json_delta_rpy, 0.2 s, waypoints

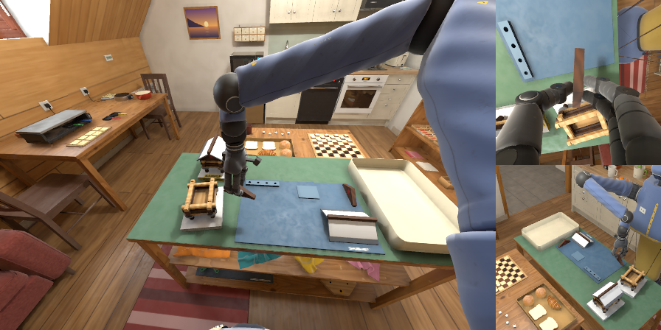R 572 37 999, -2 0 -100, -95 31 2, 13, tips 0 -19 176, 15 16 178, -15 16 178. Base. Camera 141 -29 1479, 76 5 -65, 4 -100 -2

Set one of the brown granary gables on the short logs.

{"arm": {"position": {"x": -12.8, "y": 53.3, "z": 7.5}, "rotation": {"roll": 0.6, "pitch": 0.1, "yaw": 8.8}, "grip": 0.00, "thumb": {"thumb_x": 0.0, "thumb_y": 12.8, "thumb_z": -5.2}, "index": {"index_x": 0.0, "index_y": -9.0, "index_z": -3.5}, "middle": {"middle_x": 0.0, "middle_y": -10.3, "middle_z": -3.8}}}
